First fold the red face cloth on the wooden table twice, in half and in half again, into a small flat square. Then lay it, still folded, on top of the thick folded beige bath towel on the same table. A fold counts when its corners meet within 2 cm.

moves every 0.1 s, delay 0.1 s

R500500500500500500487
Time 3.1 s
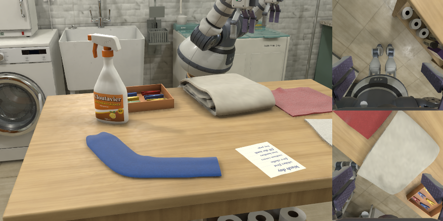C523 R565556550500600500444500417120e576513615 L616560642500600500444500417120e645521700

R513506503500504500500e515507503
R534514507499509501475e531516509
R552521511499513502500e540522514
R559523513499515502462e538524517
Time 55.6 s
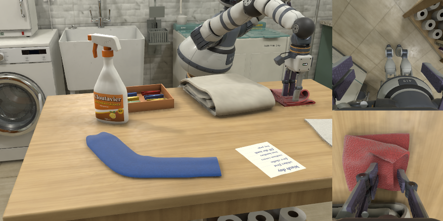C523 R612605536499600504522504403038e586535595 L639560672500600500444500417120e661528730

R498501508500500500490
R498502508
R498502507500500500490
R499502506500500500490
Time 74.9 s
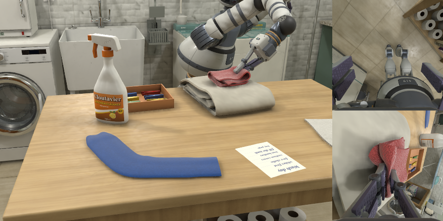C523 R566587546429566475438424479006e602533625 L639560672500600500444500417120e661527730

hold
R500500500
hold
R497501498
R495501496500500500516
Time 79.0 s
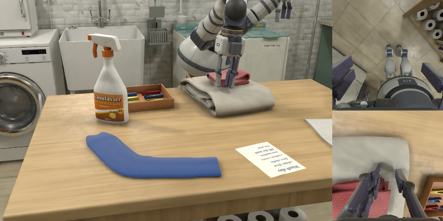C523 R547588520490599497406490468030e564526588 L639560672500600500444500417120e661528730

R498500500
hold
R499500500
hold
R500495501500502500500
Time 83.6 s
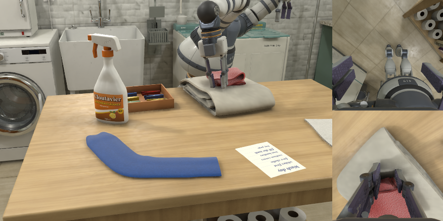C523 R544590523518598492411520540029e567530586 L639560672500600500444500417120e661528730

hold
hold
hold
hold
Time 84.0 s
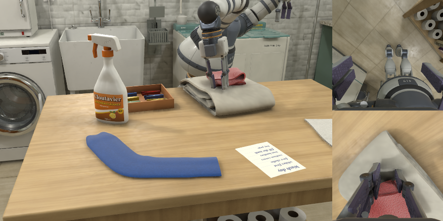C523 R544590522519598492411520540029e567531585 L639560672500600500444500417120e661528730

R502487499500496503503
R503474499501491506500
R505471500501486509500
R505479503502483510500
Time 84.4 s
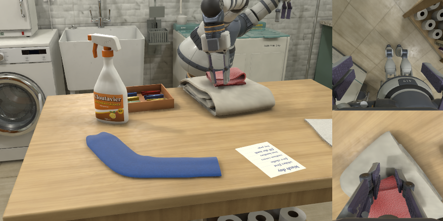C523 R545584521514599494407515533032e566530585 L639560672500600500444500417120e661527730

R509484506502481511497e512501505
R512486510502481511495e518501509
R518487517501482511500
R522489523501482511500
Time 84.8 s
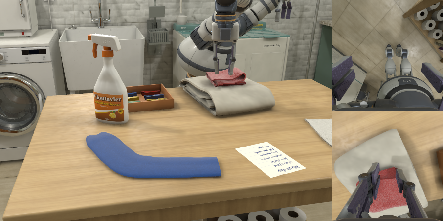C523 R548577524501600497401501510030e570529587 L639560671500600500444500417120e661527730

R528490529502482511500
R529493531502483511497
R521497523502489507500
R510499511
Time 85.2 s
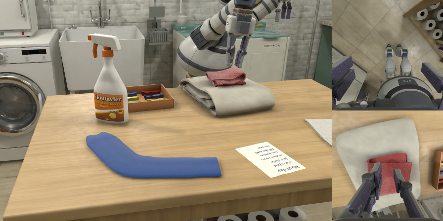C523 R559574535487599497402487487024e583528599 L639560672500600500444500417120e661527730

hold
R500500499501500500500
hold
hold
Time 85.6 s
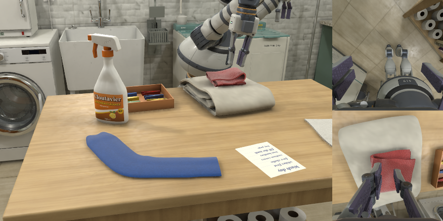C523 R560574536486599498402486485024e585528601 L639560672500600500444500417120e661527730

R497510500500501500500e504505499
R495519500e506508498
R496522500
R501516500500499500500
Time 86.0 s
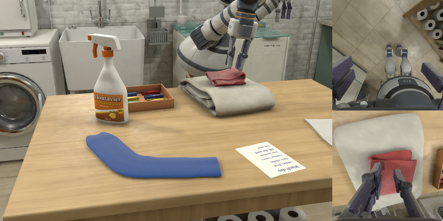C523 R559579536486599498402486486024e587529601 L639560672500600500444500417120e661528730

R505510500500497500500
R508508500500495500500
R509507500500495500500
R509506500500495500500
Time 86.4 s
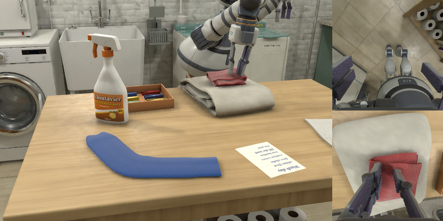C523 R561583536486599498403486481024e588531601 L639560672500600500444500417120e661528730

R506504501
hold
hold
hold
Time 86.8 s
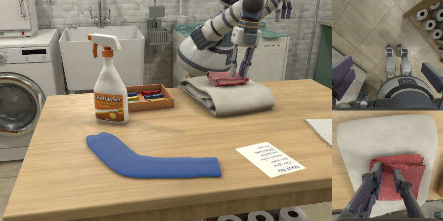C523 R563584536486599497403486478024e589531602 L639560672500600500444500417120e661528730

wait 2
R498500499
R496501499
R494501499500501500500
R494502500
R496504500
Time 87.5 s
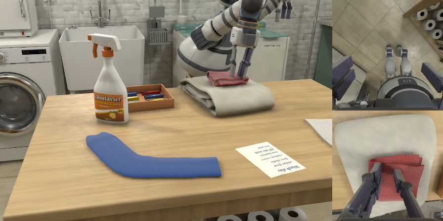C523 R561584536486599497403486479024e589531602 L639560672500600500444500417120e661528730

R498506500500501500500
R500505500
hold
hold
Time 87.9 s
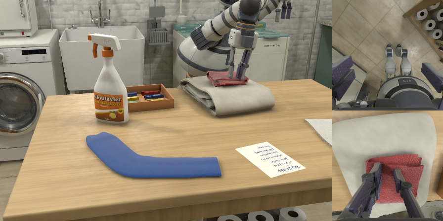C523 R560586536486599498403486480024e589531601 L639560672500600500444500417120e661528730

hold
R501495500499499502500
R503489501499498504500
R509486502498498507500
R514489503498499508500
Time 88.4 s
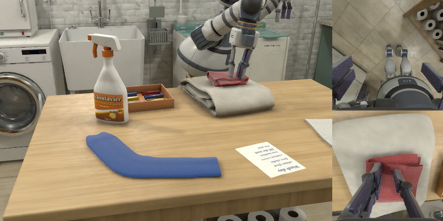C523 R561585536485599497403485479024e590531602 L639560671500600500444500417120e661528730

R514498502498500508500
R509507501
R505512501500500502500e509510501
R503511501
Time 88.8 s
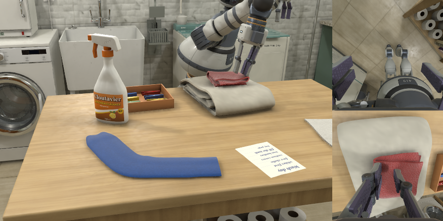C523 R565583537475597494406474479024e594534606 L639560672500600500444500417120e661528730

R502510501
R502509500
R501506500
R500501500
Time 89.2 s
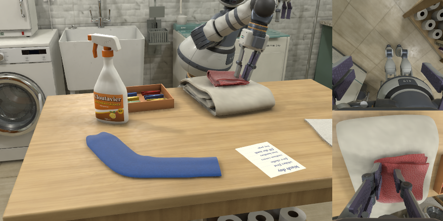C523 R566587537475597494406474479024e596536606 L639560672500600500444500417120e661528730

R500492500500500498500
R497483501501500496511
R487474504502500491500
R477472508502499487519
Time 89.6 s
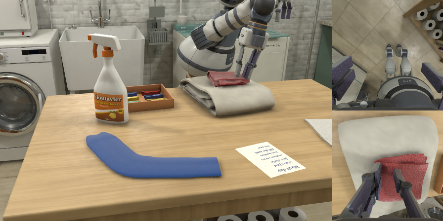C523 R566584537477597495405476478024e595534606 L639560671500600500444500417120e661528730

R469479514499497488500e478472506
R468489518495493491521e487477516
R472496518491490495500e497484522
R477498516489489496500e502490521
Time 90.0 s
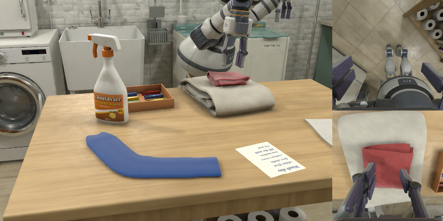C523 R556576542492599493404491474047e587524608 L639560671500600500444500417120e661527730

R481499513488488497500e505495520
R484499512488488497503e504496517
R485499511488488498500e503496515
R487498510488485499500e502497512
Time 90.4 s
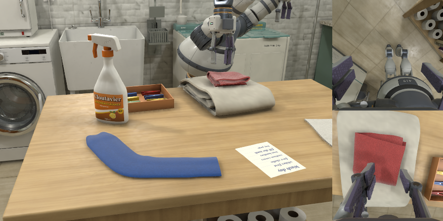C523 R548576547500597477408491461050e587521616 L639560672500600500444500417120e661528730

R491500507491471506500e507506501
R496500503495456514500e514517490
R500500500497446519500e513518486
R501501499497443521500e509513490
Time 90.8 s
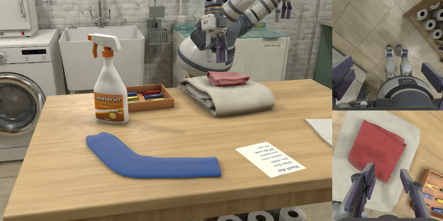C523 R544575550505594466428480433050e590522617 L639560672500600500444500417120e661528730

R500501500497443521500e502504497
R500500500497446520500e498496503
R500500500498464513500
hold
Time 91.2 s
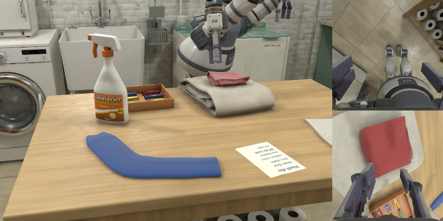C523 R545576550505594466499466406050e591525615 L639560672500600500444500417120e661528730

R500500500500497501500
hold
hold
R499510500500500500500
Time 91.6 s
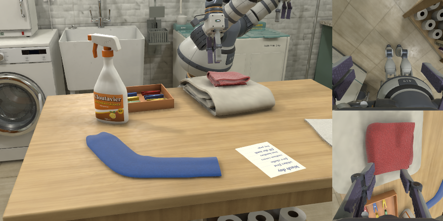C523 R545575550505594466514466407050e591523616 L639560671500600500444500417120e661528730

R499518499
R499520498
R500516497e504507494
R501512496
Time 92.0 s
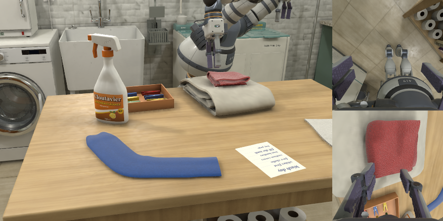C523 R544581549505594466514466407050e591524615 L639560671500600500444500417120e661528730

R502511494
R502510494
R501509495
R501505497
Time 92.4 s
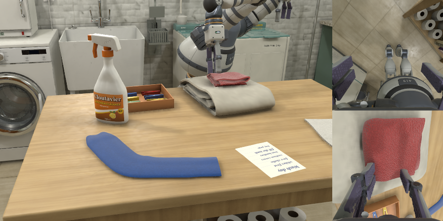C523 R545585547505594466514466407050e592526612 L639560672500600500444500417120e661528730

hold
hold
hold
R500504498505500501500
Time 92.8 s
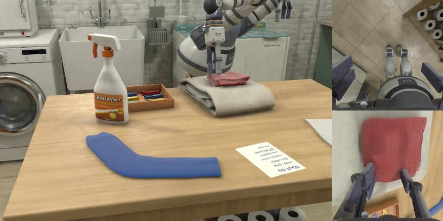C523 R545586547505594467514466407050e592527612 L639560672500600500444500417120e661528730

R500506497511500502500
R501507496516500503500
R501507496517500503506
R501506495513500502500
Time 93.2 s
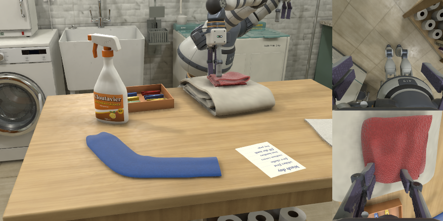C523 R545587546503598481515481403050e590528607 L639560672500600500444500417120e661528730

R501505494507500501514
R501504494502500500500
R501504493500500500520
R501504493
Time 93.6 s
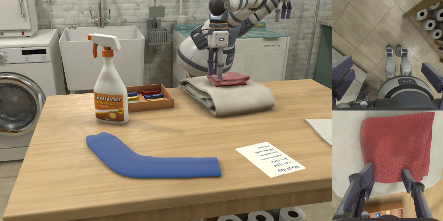C523 R545588544501600491515490402063e588530602 L639560672500600500444500417120e661528730

R501503495500500500500
hold
hold
hold
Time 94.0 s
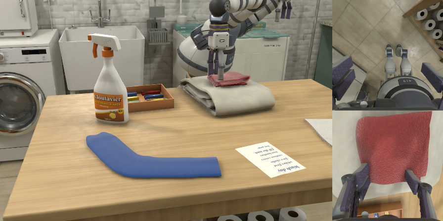C523 R546589543501600492515491402070e587531600 L639560672500600500444500417120e661528730

hold
R500499498502500500500
R500495498504500500500e498503494
R500489498501500500500
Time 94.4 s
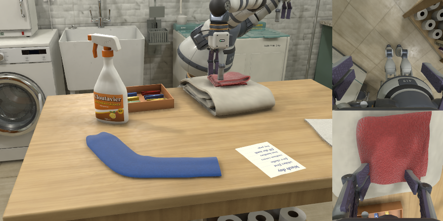C523 R546588543501600493516493401070e587530600 L639560672500600500444500417120e661528730

R500485497497501499496
R501486489497507497500
R502489477501513494493
R502493469503517492500
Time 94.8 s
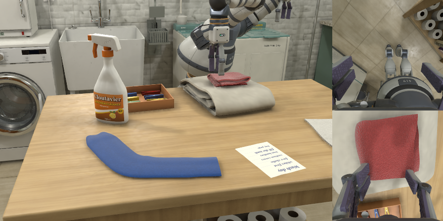C523 R546583540503600492510492401066e586530599 L639560672500600500444500417120e661527730

R503494467504518492497
R503493468504518492500e472508473
R503494470504521492500e472509475
R501497479504534493500e482509482
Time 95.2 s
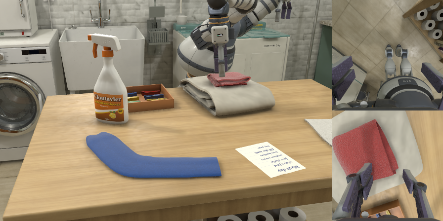C523 R547580530510599496489497401060e575531589 L639560672500600500444500417120e661527730

R500499490506548495500e494508491
R500499498508557497500e502508496
R501500500509560498500
R500501500509560498500
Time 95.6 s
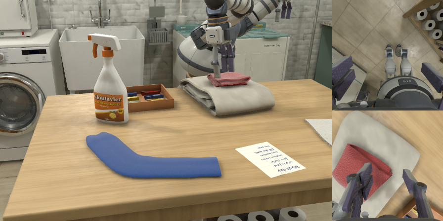C523 R547579524515599497438507422060e571535584 L639560672500600500444500417120e661527730

R500500500509559498500
R500500500509560498500
R500500500509556498500e499497502
R500500500505537498500
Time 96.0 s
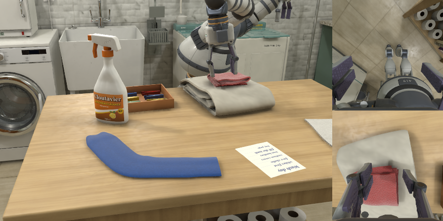C523 R547580524515599496401515501060e572536583 L639560672500600500444500417120e661528730

R500500500502517499500
hold
hold
hold
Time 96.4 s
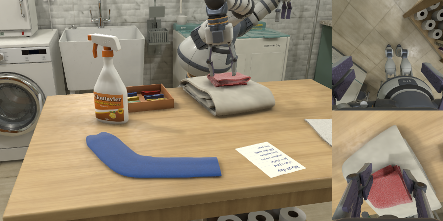C523 R547580524515599496404516525060e572535584 L639560672500600500444500417120e661527730

R500510499500499500497
R500520498
R500525498
R499521499
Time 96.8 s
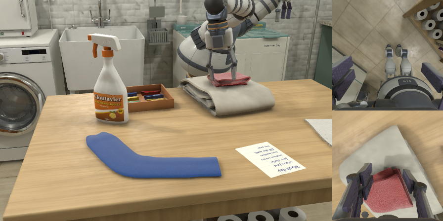C523 R547585524515599496404516524060e572536583 L639560672500600500444500417120e661527730

R500515500
R500509501500500501493
R499504501500500500500
R496501501500500499493
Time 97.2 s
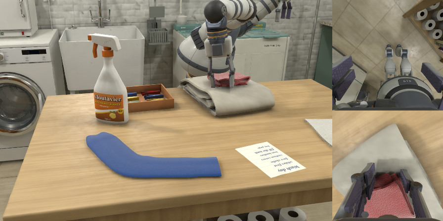C523 R547590524515599496404515524050e574539583 L639560672500600500444500417120e661527730

R495500501499500497500
R495500501499500497500
hold
hold
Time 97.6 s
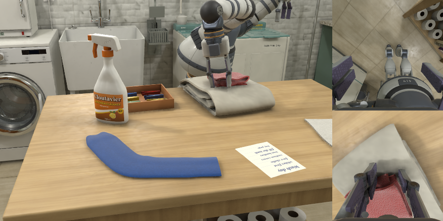C523 R545590524518598495405519524042e573538583 L639560672500600500444500417120e661527730

hold
R498500499500500499494
R496500498500500498500
R497500498499500498500
hold
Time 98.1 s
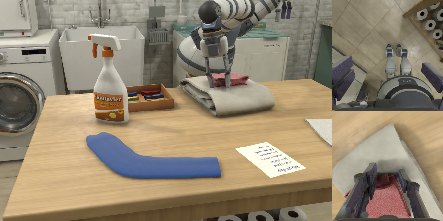C523 R545590524519598495405520524042e571537582 L639560672500600500444500417120e661527730

R499498499
R497495499
R496489498
R497483498
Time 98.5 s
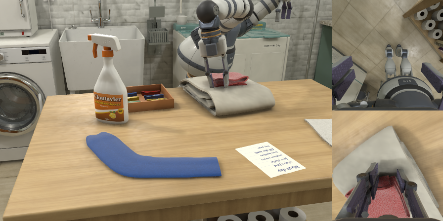C523 R544589523520598495405521524036e570537582 L639560671500600500444500417120e661527730

R498473498e489492500
R499467499e488491501
R499475500e492494501
hold
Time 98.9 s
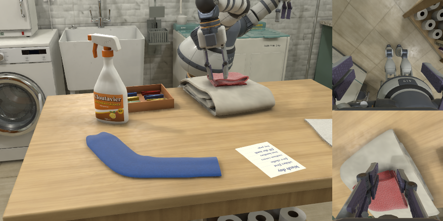C523 R543580523520598495405521524036e567534583 L639560672500600500444500417120e661528730

hold
hold
R501500500
R500488502501500503521
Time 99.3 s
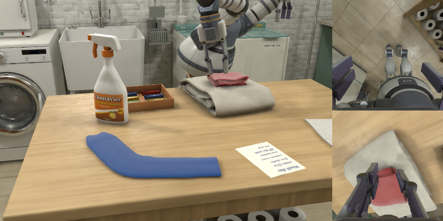C523 R543577523520598495405521524036e566533583 L639560671500600500444500417120e661528730

R499469504503500509500
R497452509503500512535
R496447514503500512500
R494447520503500510526
